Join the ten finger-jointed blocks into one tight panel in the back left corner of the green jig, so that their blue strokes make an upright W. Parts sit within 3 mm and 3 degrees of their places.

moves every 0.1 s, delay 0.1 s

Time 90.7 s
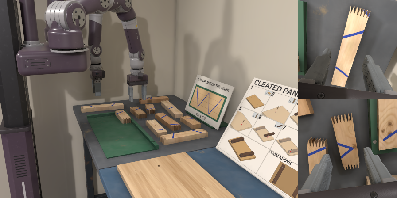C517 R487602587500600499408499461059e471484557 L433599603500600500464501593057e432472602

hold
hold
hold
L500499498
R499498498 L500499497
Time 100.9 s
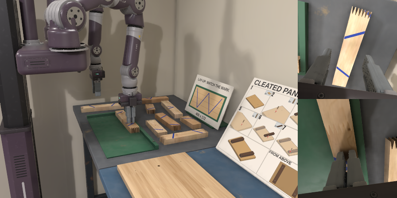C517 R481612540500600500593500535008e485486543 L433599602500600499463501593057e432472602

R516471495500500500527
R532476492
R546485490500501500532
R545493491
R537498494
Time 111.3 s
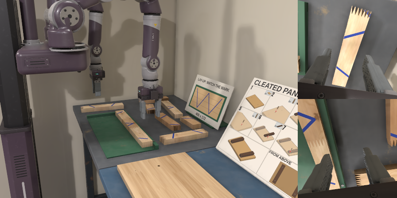C517 R507603531500600500593500537057e497477525 L433599602500600500464500593057e432472602

R536499550500498500500
R532499546
R527499538501499499500
R518499525
R509499513
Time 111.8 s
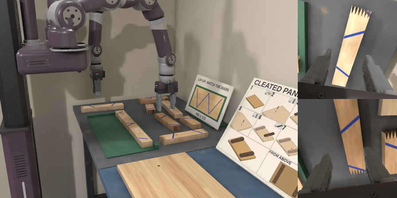C517 R523602553500600499592501539057e496484534 L433599602500600500464500593057e432472602

R503500504
hold
R500499499
hold
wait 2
R499502500
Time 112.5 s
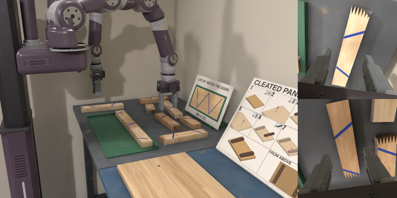C517 R524602554500600500592500539057e496485534 L433599602500600500464500593057e432472602

R498507500
R497518500500499500500
R497527500
R499531500
R499530499
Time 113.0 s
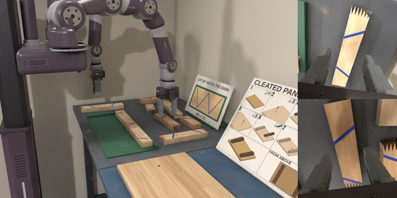C517 R523613555500600500592500540057e497495535 L433599602500600500464500593057e432472602

R499521499
R499511499500500499460
R499504500500500499460
R499501500501500500460
R500500500501500500490
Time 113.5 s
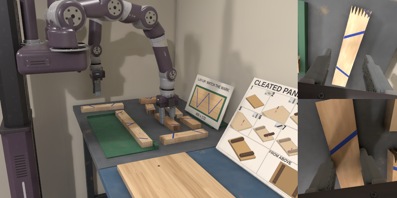C517 R523620555500600500592500540042e497501535 L433599602500600500464500593057e432472602

R500499499500500500490
R500494499500500500490
R500487499
R499474500
R496465499
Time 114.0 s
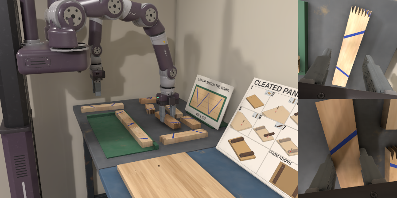C517 R523614555500600500592500540042e497495535 L433599602500600500464500593057e432472602

R486469499
R473479499
R455489500500501501500
R441495499
R434498499500501500500
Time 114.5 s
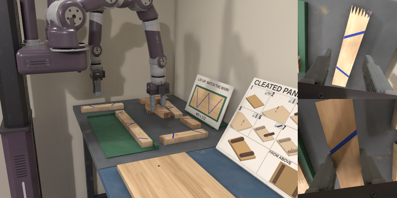C517 R506605555500600500592500539042e489481540 L433599602500600500464500593057e432472602

R431499499
R431500499500501501500
R432500498500502501500
R436500497
R445499497
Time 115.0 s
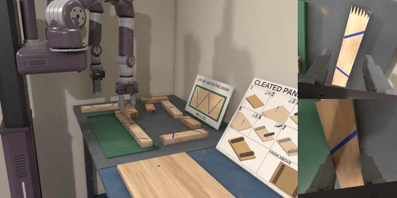C517 R470605555501600500593499537042e469478552 L433599602500600500464500593057e432472602

R463499499500501501500
R480500498
R492500498
hold
hold
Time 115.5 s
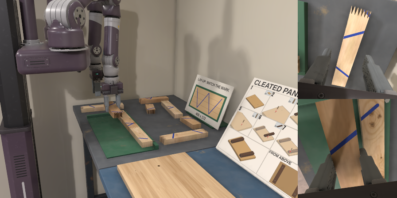C517 R460605554500600500593500536042e461478556 L433599602500600499464501593057e432472602

hold
R499501499
R499505499
R499514498
R499522498501500500500
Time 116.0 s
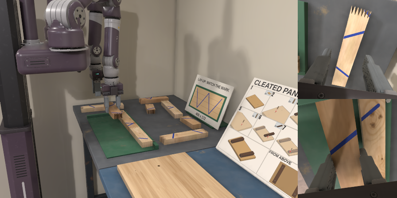C517 R459608554500600499593500536042e461481556 L433599602500600499464501593057e432472602

R500525499
R500524499
R499516499
R499508499500500500514
R500503499500500500505
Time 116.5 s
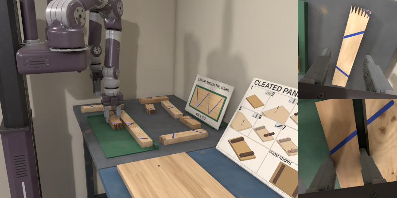C517 R459619554500600500593500536047e462492558 L433599602500600499464501593057e432472602

R500500499
hold
R500498498
R500493499
R499489499
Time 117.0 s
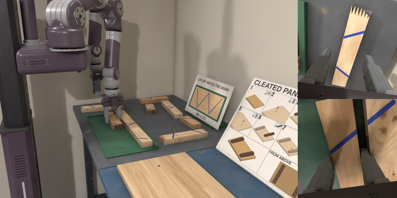C517 R460618554500600500593500536047e462491558 L433599602500600499464501593057e432472602

R499487499
R499488499
R500493499
hold
hold
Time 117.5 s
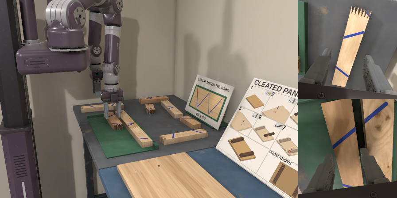C517 R459613554500600500593500536047e461487557 L433599602500600499464501593057e432472602

R499499499500500500462
hold
hold
hold
R500500498
R499503498
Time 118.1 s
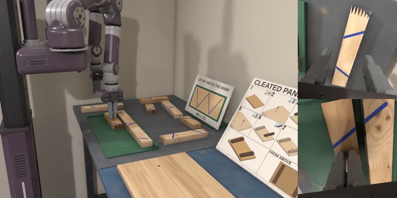C517 R459613554500600500593500536009e461487557 L433599602500600499464501593057e432472602

R498505498
R500503499
R502503500
R506503502
R509503504
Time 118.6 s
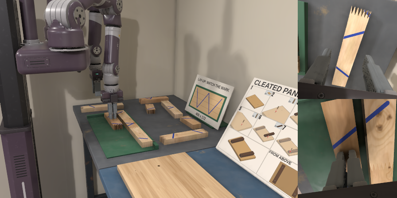C517 R459614554500600500593500536008e462488557 L433599602500600500464501593057e432472602

R509503504
R508503506
R504503508
R500503509
R500502509
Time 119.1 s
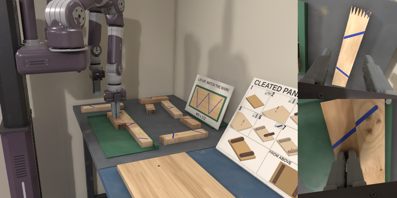C517 R462614557500600500593500536007e463487557 L433599602500600500464500593057e432472602

R501502508
R501502508
hold
hold
hold
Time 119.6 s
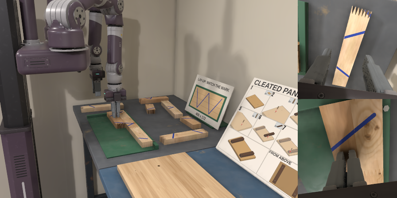C517 R462614558500600499594500535008e462487557 L433599602500600500464500593057e432472602

R500495501 L505501502500501500500
R501485498501499500503 L511503506500502500500e508503502
R506472489 L519505510500504500500
R514463480500500500536 L524507511501506500500
R526469464 L520506508501505500500
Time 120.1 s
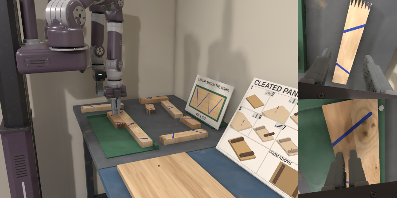C517 R464606556500600500593500536026e465477553 L439601606500600499468501595057e436474603

R535481451500500500517 L511503503
R541491444
R543497443499500500500
R544499442e526500469 L499500499e511500507
R543500441
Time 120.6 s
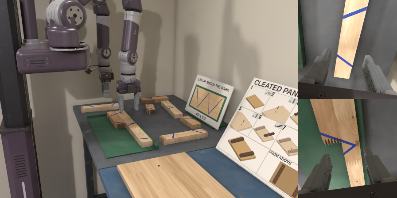C517 R485599530499600501593500536058e489472528 L444603608500600500471500596057e440475604

R544500441
R543500441
R543499442
R543499443
R542499447
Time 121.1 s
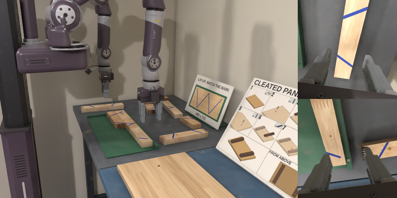C517 R508599499499600500593500536058e502472495 L444603607500600500471500596057e441475605

R538499453
R527499466
R514499480
R505498492
hold
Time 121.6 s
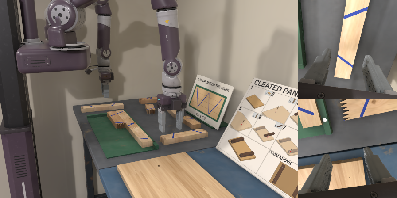C517 R523599481499600501593500536058e504474482 L444603607500600500471500596057e441475605

R499499500
hold
hold
hold
L499499501
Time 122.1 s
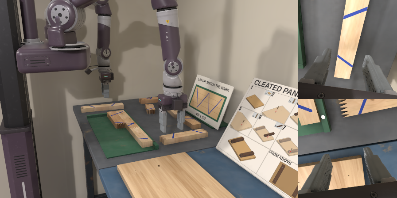C517 R523599481500600500593500536058e504474482 L444603607500600500471500596057e441475605

R499499501
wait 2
L499500500
hold
L496501500
L491504498
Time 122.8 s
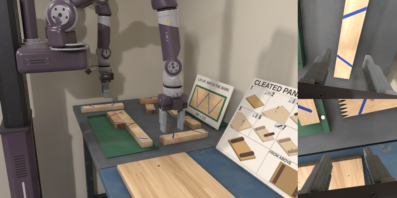C517 R523599482500600500593500536058e504474483 L443603607500600500471500596057e440476605

L488512497
L486523497
L488531497
L494533499
L498526500
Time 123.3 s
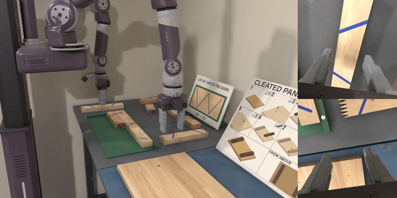C517 R523599482500600500593500536058e504474483 L438616606500600500471500596057e441489608

L499515500
L499507500500500500460
L499502500500500500460
L499499499500500500460
L499499499500500500490
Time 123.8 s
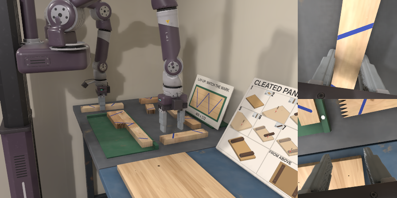C517 R523599482500600500593500536058e504474483 L438621606499600500471500596042e442493609

L499496500500500500490
L499490500500500499490
L499480499
L499467498500500500500
L502465491500504500500
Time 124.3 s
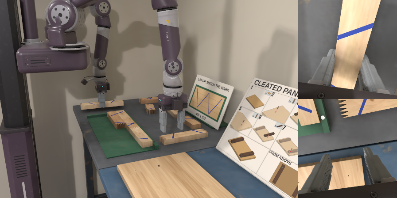C517 R523599482500600500593500536058e504474483 L438612606500600500471500596042e441485607

L508475477500511501500
L515488460500518501500
L522495445499525500500
L525499437498529499500
L525499434498531499500
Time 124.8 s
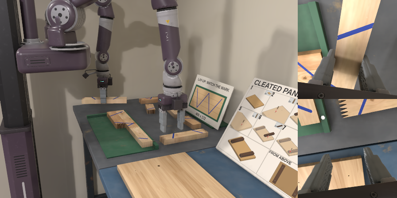C517 R523599482500600500593500536058e504474483 L447606583499600502506499600042e448478582

L525499433498532500500
Re499500500 L525499433498531500500e507501444
L526499434498531500500e502503449
L526499435499531499500
L526499434499531499500
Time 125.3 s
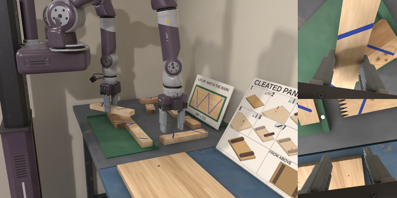C517 R523599481500600500593500536058e503475483 L461606548499600501559500581042e449479553

L525498431499531500500
L524498433499530500500
L522498439498528500500
L517499451498522500500
L511499469499514499500
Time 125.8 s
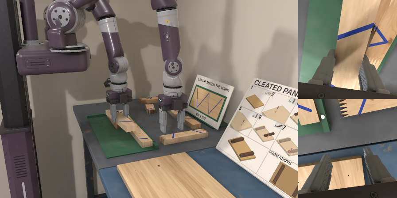C517 R523599481500600500593500536058e503474483 L473606516499600501591501541042e449486536

L505499486499507499500
L501498495
hold
hold
hold
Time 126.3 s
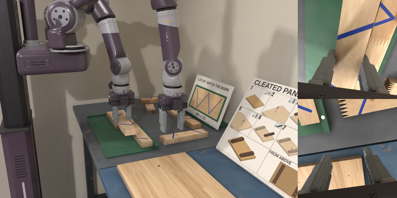C517 R523599481500600500593500536058e503474483 L475606512500600500593500536042e449487534

L501500497
L503501494
L506504489500499500500
L509509485
L507517489499499499500
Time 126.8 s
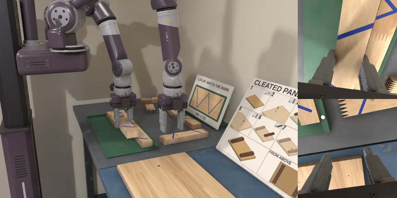C517 R523599481500600500593500536058e503474483 L478608508499600501593500537042e450491532

L503523495
L500523499
L499520500
L499512501
L499506501500500500515
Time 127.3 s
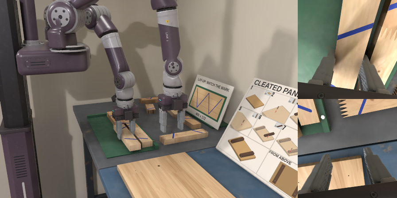C517 R523599481500600500593500536058e503474483 L479619506500600500593500537042e451502531

L499502501500500500505
hold
hold
L499498501
L498493500
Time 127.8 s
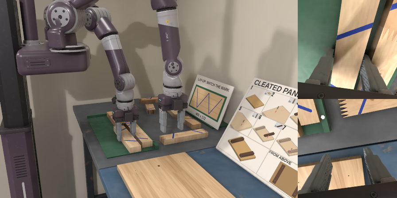C517 R523599481500600500593500536058e503474483 L479620506500600500593500537047e451503531

L498488500
L498487501
L499488501
L499492501
hold
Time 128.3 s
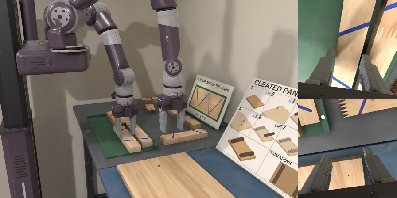C517 R523599481500600500593500536058e503474483 L479614506500600500593500537047e450497531

hold
L499500500500500500462
hold
hold
hold
hold
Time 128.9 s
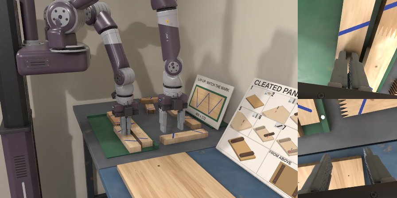C517 R523599481500600500593500536058e503474483 L479615506500600500593500537009e450498531

L498502500
L497504500
L499503501
L502502502
L505502503
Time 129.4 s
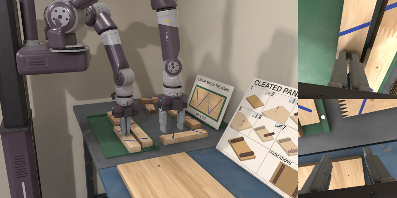C517 R522599481500600500593500536058e503474483 L479615506500600500593500537008e451498531

L507502505
L507502506
L505502506
L502502507
L499502509
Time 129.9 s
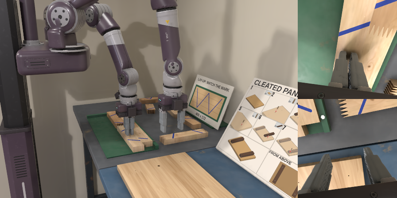C517 R522599481500600500593500536058e503474483 L482615508500600500593500537008e452499532

L496502511
L494502512
L495502510
L495502510
L495502509
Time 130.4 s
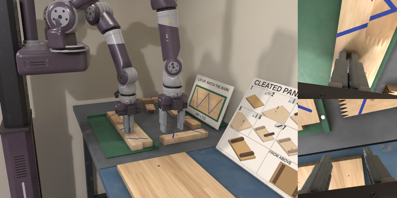C517 R523599481500600500593500536058e503474483 L481615512500600500593500537008e453497534

L495502509
L496502508
L498502506
hold
hold
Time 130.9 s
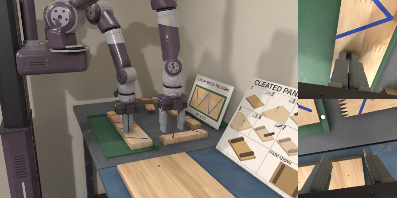C517 R523599481500600500593500536058e503474483 L480615515500600500593500537008e453496535

hold
L498496502
L499488502
L502476507500501500500
L503470518500502500531
L508476536500503500500
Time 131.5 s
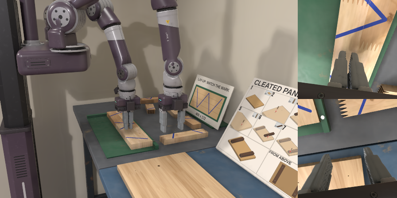C517 R523599481500600500593500536058e503474483 L481609517500600500593500536009e453488538

L513486552500504500540
L515494562501505500519
L517498566501506500500
L516500567501506500500
L516499567501505500500
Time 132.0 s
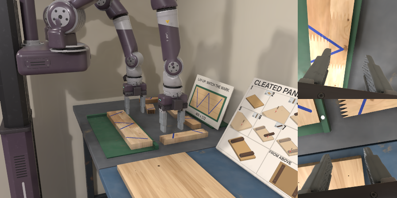C517 R523599482500600500593500536058e503474483 L489604546500600499596501528058e460483559

L516499567501505499500
L517499568501506499500
L517499567501506500500
L516500567501506500500
L515500563502505499500
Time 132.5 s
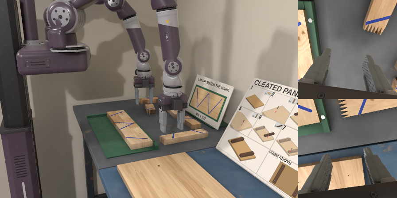C517 R523599481500600500593500536058e503474483 L498603581499600499598501518058e465485583

L513499554502504499500
Re501501500 L508499537501503500500e498509521
L504499521
L501499508
hold
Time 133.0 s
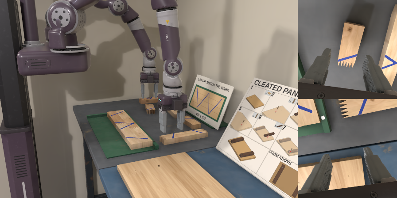C517 R523599482500600500593500536058e503474483 L503604601499600499599501512058e465488593

L499499501
L499499501
hold
hold
L500502500500501499500
L500507500
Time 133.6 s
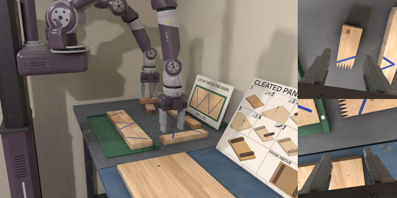C517 R523599482500600500593500536058e503474483 L503604602500600500599500512058e465488593

L500518500
L500527500
L499532500
L499530500
L499521500
